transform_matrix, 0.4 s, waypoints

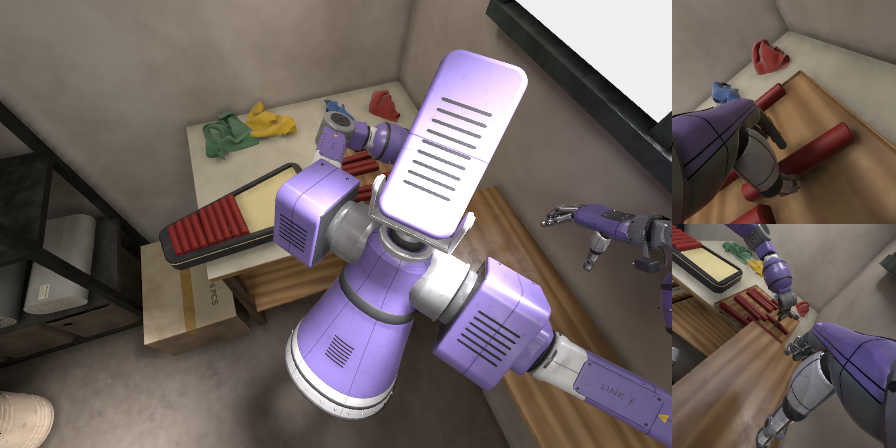R 331 -270 372, 0 0 -100, 47 88 0, 96, tips 15 -12 123, 21 106 124, 4 106 125, -13 107 122. L 573 212 41, 0 0 -100, -63 -78 0, 25, tips 15 -20 124, 15 -74 125, 6 -44 74, -10 -40 66. Base. Camera -229 -63 1006, 41 30 -86, 60 -80 0
right matrix: -0.884 0.467 -0.004 0.331 0.467 0.884 -0.001 -0.270 0.003 -0.002 -1.000 0.372; gripper: 0.096; thumb: 0.015 -0.012 0.123; index: 0.021 0.106 0.124; middle: 0.004 0.106 0.125; ring: -0.013 0.107 0.122
left matrix: 0.780 -0.625 -0.004 0.573 -0.625 -0.780 -0.003 0.212 -0.001 0.004 -1.000 0.041; gripper: 0.025; thumb: 0.015 -0.020 0.124; index: 0.015 -0.074 0.125; middle: 0.006 -0.044 0.074; ring: -0.010 -0.040 0.066
base: 0.000 0.000 0.000

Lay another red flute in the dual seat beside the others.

right matrix: -0.884 0.467 -0.004 0.331 0.467 0.884 0.000 -0.270 0.004 -0.002 -1.000 0.372
left matrix: 0.780 -0.625 -0.002 0.574 -0.625 -0.780 -0.003 0.211 0.000 0.004 -1.000 0.029; thumb: 0.015 -0.019 0.124; ring: -0.010 -0.040 0.065
